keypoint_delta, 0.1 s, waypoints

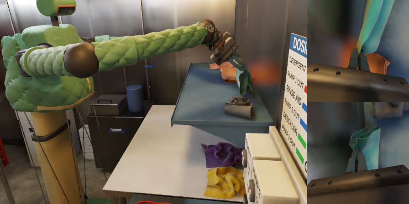R 347 247 1029, 71 70 -8, -69 72 8, 4. L 398 247 1258, 69 69 -21, -67 72 20, 4. Base. Camera 1646, -3 34 94, 100 8 0

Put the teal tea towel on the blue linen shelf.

R512516494495506500501499499 L511517492500500502494507503 B500500500
